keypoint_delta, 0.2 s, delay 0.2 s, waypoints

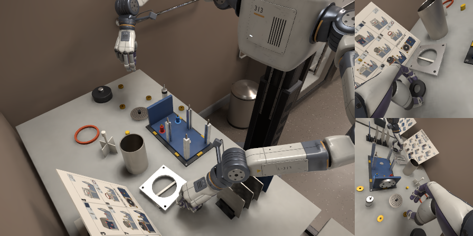R -202 580 879, 0 100 0, -10 0 -100, 28, tips 15 25 124, 23 69 125, 6 68 125, -10 41 66, -21 39 59. L 27 763 375, 0 100 0, 99 0 16, 44, tips 15 -14 124, 24 -73 125, 6 -73 125, -10 -41 62, -21 -40 55. Base. Camera 1678, -2 71 70, 100 3 0

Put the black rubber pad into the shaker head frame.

R501500500500499505499499496t500499500i500500500m499501500r500500500l500500500 L500494500487500497516501502t501485498i499507499m500508498r500499496l500499497 B500501500
